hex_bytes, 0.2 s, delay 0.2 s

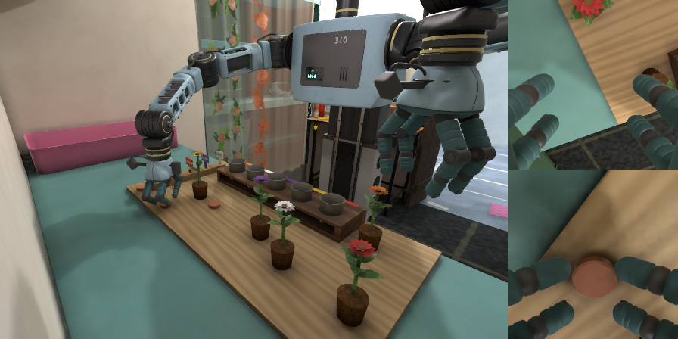R -243 348 637, 0 100 0, 14 0 99, 27, tips 19 -22 109, 19 21 109, -19 22 109, -19 -22 109. L 220 130 322, -1 100 -1, -29 0 96, 58, tips 19 37 131, 19 -37 131, -19 -37 131, -19 36 131. Base. Camera 368, 0 36 93, 100 0 0

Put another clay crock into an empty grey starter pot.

800800800800800800C358008008008008008008008008008008008008008008008008008007AD800800800800800800800800800800800800800800800
